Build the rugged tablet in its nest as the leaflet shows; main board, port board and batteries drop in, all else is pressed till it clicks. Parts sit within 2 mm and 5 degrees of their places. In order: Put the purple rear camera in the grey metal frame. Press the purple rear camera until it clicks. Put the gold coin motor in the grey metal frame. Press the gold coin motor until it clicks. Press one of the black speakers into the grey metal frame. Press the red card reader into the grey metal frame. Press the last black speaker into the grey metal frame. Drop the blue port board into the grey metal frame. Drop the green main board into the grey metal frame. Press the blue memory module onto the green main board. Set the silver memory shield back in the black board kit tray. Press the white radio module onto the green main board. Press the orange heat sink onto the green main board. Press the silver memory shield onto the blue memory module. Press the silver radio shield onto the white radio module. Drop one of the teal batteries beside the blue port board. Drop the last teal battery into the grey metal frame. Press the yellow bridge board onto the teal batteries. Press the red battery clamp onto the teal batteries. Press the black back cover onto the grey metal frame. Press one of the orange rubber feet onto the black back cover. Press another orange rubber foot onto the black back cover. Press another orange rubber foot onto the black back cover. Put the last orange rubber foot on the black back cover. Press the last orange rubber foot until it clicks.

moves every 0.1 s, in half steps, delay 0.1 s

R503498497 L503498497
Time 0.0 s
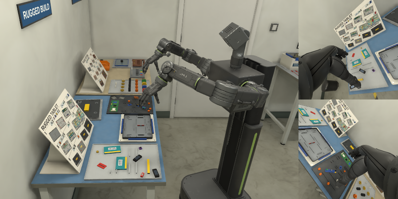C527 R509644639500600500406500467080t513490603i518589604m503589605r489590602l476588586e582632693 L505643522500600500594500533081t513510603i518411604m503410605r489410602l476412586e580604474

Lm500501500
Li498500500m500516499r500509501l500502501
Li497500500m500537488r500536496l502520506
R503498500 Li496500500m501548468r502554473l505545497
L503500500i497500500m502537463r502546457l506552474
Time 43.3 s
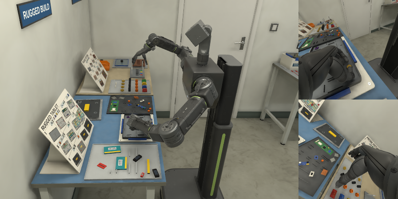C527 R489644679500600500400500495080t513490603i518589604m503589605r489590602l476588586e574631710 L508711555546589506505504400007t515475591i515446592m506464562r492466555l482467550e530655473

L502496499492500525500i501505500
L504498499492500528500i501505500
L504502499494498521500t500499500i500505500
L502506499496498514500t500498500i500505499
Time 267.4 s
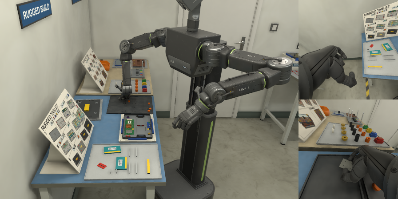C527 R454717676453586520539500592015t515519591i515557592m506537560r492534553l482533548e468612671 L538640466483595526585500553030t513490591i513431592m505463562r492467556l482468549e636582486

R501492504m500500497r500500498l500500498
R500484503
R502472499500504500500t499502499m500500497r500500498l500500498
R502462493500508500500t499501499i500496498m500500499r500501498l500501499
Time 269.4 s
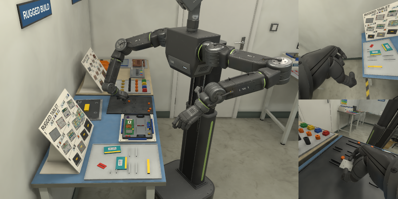C527 R459705652499586552600500502015t514520591i514557592m506537556r492535550l482534545e462609659 L538640466483595526585500553030t513490591i513431592m505463562r492467556l482468549e636582486

R505500454498564501500e499508490
R508500457498564501500e503510500
R509500458500564500500t500502499e507508505
R511500457499566498500i501495498e508508509
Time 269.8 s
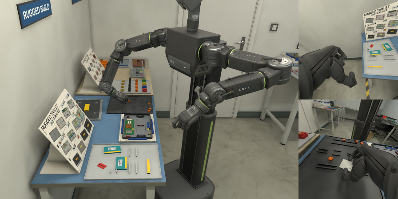C527 R461706644516586549595500468015t514519591i514557592m506537557r492535550l482534545e462611658 L538640466483595526585500553030t513490591i513431592m505463562r492467556l482468549e636582486

R511500457499566498500t500503499m500500499
R509500455499566498500t500503498r500500499l500500499
R508500457500564500500m500500498
R508500457498564501500r500500498
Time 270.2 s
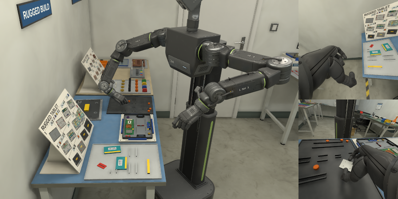C527 R463706637532586541578500438015t514520591i514557592m506537556r492535550l482534545e463612660 L538640466483595526585500553030t513490591i513431592m505463562r492467556l482468549e636582486

R509498458498564501500
R509498461498562501500
R508498472500546500500
R506498485500528500500
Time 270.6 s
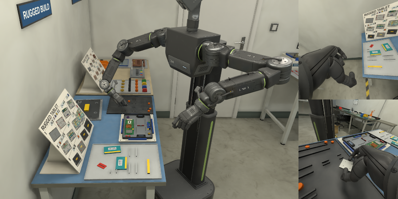C527 R464706630543586528555500417015t515520591i514557592m506537555r492535548l482534544e465612665 L538640466483595526585500553030t513490591i513431592m505463562r492467556l482468549e636582486

hold
Rt499502499i501496498
Rt499501499m500500501r500500501
Rl500500501
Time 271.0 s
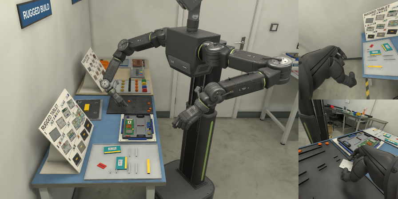C527 R464706629544586526550500414015t514520591i515557592m506537555r492535549l482534544e466612666 L538640466483595526585500553030t513490591i513431592m505463562r492467556l482468549e636582486

R502498499497504500500m500500502r500500502
R502498487498520501500i500496499
R507498474498538501500
R509498464500552500500
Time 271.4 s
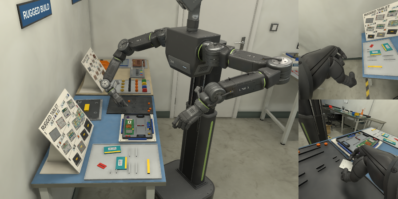C527 R465705628546586522544500410015t514519591i514557592m506537557r492535550l482534545e466611668 L538640466483595526585500553030t513490591i513431592m505463562r492467556l482468549e636582486

R511500460500560500500
R511498460499564498500e525500542
R512500458499566498500t500502499e530502545
R512498458500566500500i501495498e536506548
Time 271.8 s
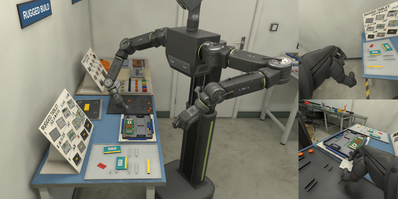C527 R466706621551586507513500401015t514519591i514557592m506537557r492535550l482534545e469611673 L538640466483595526585500553030t513490591i513431592m505463562r492467556l482468549e636582486

R512498458500566500500t500503499m500500499r499500499e540508547
R512498458498566501500l500500499e541508546
R511498460498566501500m500500498r500500498e540510542
R512498458498566501500e539512537
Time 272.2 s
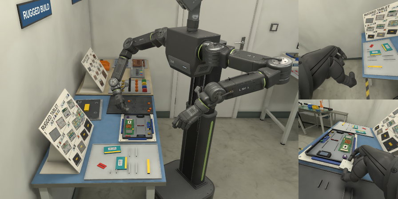C527 R468705613550586489479500402015t514519591i514557592m506537556r491535549l482534545e475612680 L538640466483595526585500553030t513490591i513431592m505463562r492467556l482468549e636582486

R512498458498566501500r500501499e538514533
R514498457498566501500e534512528
R515498459498566501500e532516523
R515500459500566500500
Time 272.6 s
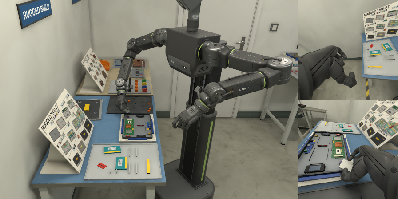C527 R469705606544586473447500415015t514519591i514557592m506537555r491536549l482534544e480614685 L538640466483595526585500553030t513490591i513431592m505463562r492467556l482468549e636582486

R516500457497566500500
R517500455497566500500e510522497
R517498455497566500500e508526491
R517500455498566501500e507534484
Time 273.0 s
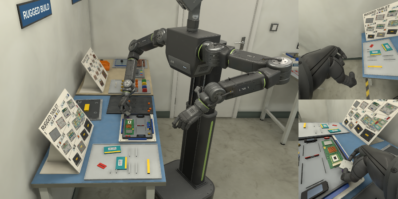C527 R471706599532586459422500438015t514519591i515557592m506537555r491536549l482534544e483617685 L538640466483595526585500553030t513490591i513431592m505463562r492467556l482468549e636582486

R518500456500566500500e512544480
R519504458500566500500
R519506458500564500500
R518508459500558500500
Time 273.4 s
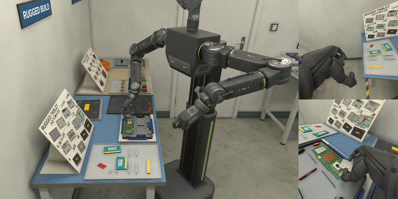C527 R473706592516585450405500468014t514520591i515557592m506537555r491536549l482534544e485625681 L538640466483595526585500553030t513490591i513431592m505463562r492467556l482468549e636582486

R516510463500552500500
R512516471501540502500e530560467
R509518479501530502500t500503498e528548471
R505518488e522534479
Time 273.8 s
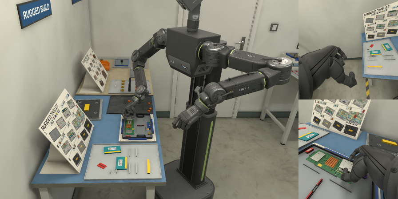C527 R475708587504586448400500492014t514520591i515557592m506537555r491536549l482534544e489634676 L538640466483595526585500553030t513490591i513431592m505463562r492467556l482468549e636582486

R502514493t499502499i500497499m500500501r500499501
R502510499l500500501
Rt499501499m500500502r500499502
hold
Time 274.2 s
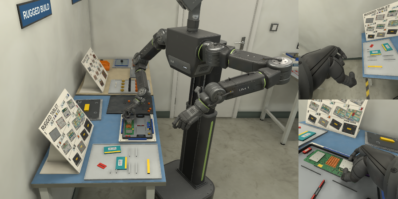C527 R475710586502586448400500496014t514520591i514557592m506537556r492535550l482534545e490637675 L538640466483595526585500553030t513490591i513431592m505463562r492467556l482468549e636582486

hold
R503504503500498500500
R504510505
R503514503500496500500
R503514503
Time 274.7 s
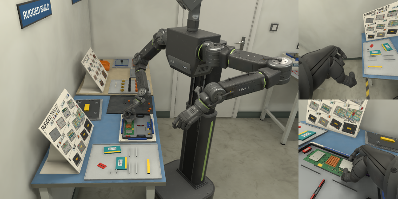C527 R475711586502586448400500495015t514520591i514557592m506537557r492535551l482534545e491637674 L538640466483595526585500553030t513490591i513431592m505463562r492467556l482468549e636582486

R501512502
R501510502
hold
R500506503
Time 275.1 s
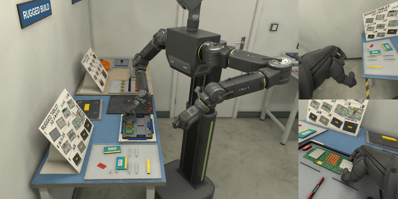C527 R475713586503586448400500494015t514519591i514557592m506537557r492535551l482534545e491637674 L538640466483595526585500553030t513490591i513431592m505463562r492467556l482468549e636582486

hold
hold
Rt500502499
Rt500503498i501496498r500500499
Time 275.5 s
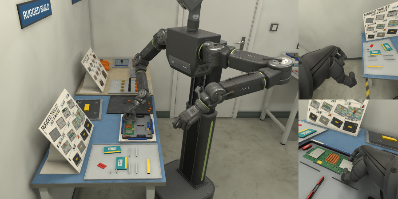C527 R475713586503586448400499494015t515520591i515557592m506537556r492535550l482534545e491637674 L538640466483595526585500553030t513490591i513431592m505463562r492467556l482468549e636582486

Ri501495498m500500499
Rm500500498r500501498l501500499
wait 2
Rt500502499i500497499 L492504506500496500500t501505505i500495505
R500500503t500499500i500501500m500500501r500499501l500500501 L482512513501492502500t500509509i500494508
L466526521501486502500t499508508i499494507
R500498503t500498500i500502500 L448538531503480503500i500496504
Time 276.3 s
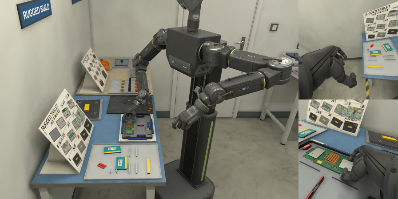C527 R475713586503586448400499494015t515519591i515557592m506537555r492535549l482534545e491637674 L537641467482595526583500555039t514496597i513426598m505463562r492467556l482468549e634582485

R500492503t500497500i500503500 L428556545505472503500
R501484502t500499500i500501500 L413570555507464505500
R500468503t499495500i499507500m500500501 L399580564505460506500
R497452503i499507500m500500503r500500502l500499502 L394582566505456509500
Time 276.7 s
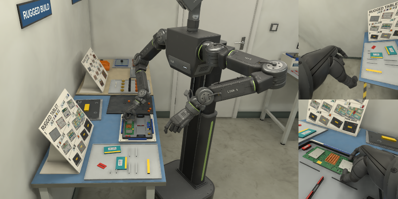C527 R475712586503586449400500494018t515517591i515559592m506537556r492534550l482534545e491637675 L526650473478594526574499567043t512498599i513423600m505463562r492467556l482468549e623587477

R489430509500498500500m500500505r500500503l500499503 L392580570503456510500
R483412517501494502500m500500505r500500503l500499503 L393578572503454510500
R472404532504490502500r500500503l500500503 L402574567503458510500
R463402539506484500500i499500500e458404546 L410568560502460509500e364578491
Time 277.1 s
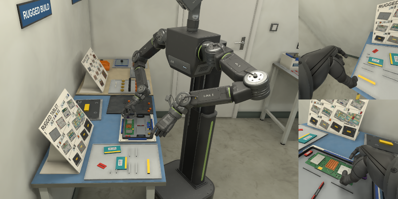C527 R473702587503586449400499492026t514513591i514566592m506537561r492534553l482533548e487629679 L510663482469592522557499582043t512498599i513423600m505463562r492467556l482468549e602597470

R461408541506482500500r500500502e436382530 L420560551502464509500e379570503
R464422538506484500500m500500501e422370510 L435550544502470506500
R470436536506486500500e419368490 L447542537501476504500
R472448534506490500500e431378483 L458536530501480504500
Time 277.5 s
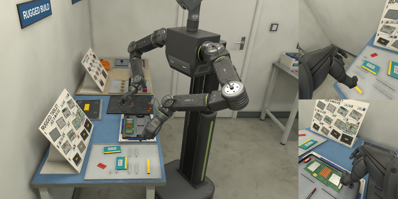C527 R468688593507588452401499483026t514513591i513566592m506537562r492534555l482533550e476611682 L497672490462591518542500591043t512498599i513423600m505463562r492467556l482468549e585607471

R473452536506490500500e445384481 L461534528501482504500
R470450539506490500500e463388490 L459534529501482504500
R473454539506490500500e483406501 L443546541501476504500
R480468530504492502500 L428556551501470507500
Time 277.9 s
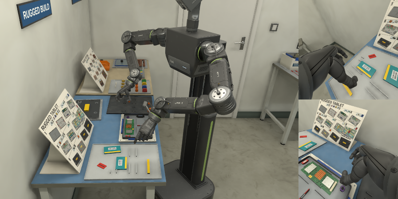C527 R464681598509589455403499478026t514513591i513566592m506537563r492534555l482533550e470594681 L490678494458590514532500595043t512498599i513423600m505463562r492467556l482468549e575614474

R489482517 L437548543500474506500
hold
L485512513
hold
